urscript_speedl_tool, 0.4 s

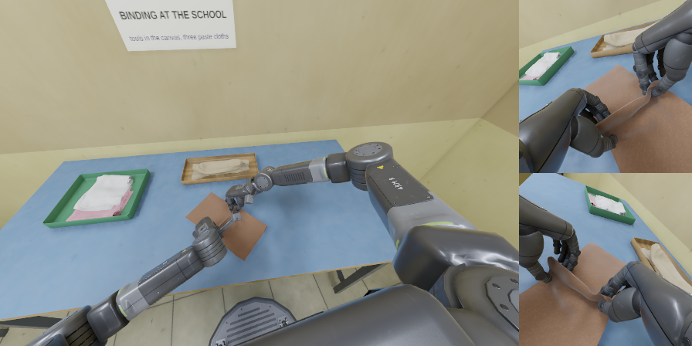R -104 632 393, -15 97 -21, -92 -5 39, 1, tips 13 38 124, 21 52 126, 5 56 125, -12 52 120, -28 49 109. L -162 645 305, 15 96 22, 70 5 -71, 30, tips 15 -24 124, 21 -69 125, 4 -69 126, -12 -70 122, -28 -72 109. Base. Camera 674, 0 72 69, 100 0 0

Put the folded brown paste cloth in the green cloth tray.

speedl(in_tool([0.000, 0.000, 0.000, 0.00, 0.00, 0.00]), a=5) # right
rq_move(255) # right
set_thumb([0.000, 0.000, 0.000]) # right
set_index([0.000, 0.000, 0.000]) # right
set_middle([0.000, 0.000, 0.000]) # right
set_ring([0.000, 0.000, 0.000]) # right
set_little([0.000, 0.000, 0.000]) # right
speedl(in_tool([0.018, -0.001, 0.008, 0.00, 0.00, 0.00]), a=5) # left
rq_move(174) # left
set_thumb([0.000, 0.000, 0.000]) # left
set_index([0.000, 0.000, 0.000]) # left
set_middle([0.000, 0.000, 0.000]) # left
set_ring([0.000, 0.000, 0.000]) # left
set_little([0.000, 0.000, 0.000]) # left
set_base([0.000, 0.000, 0.000])
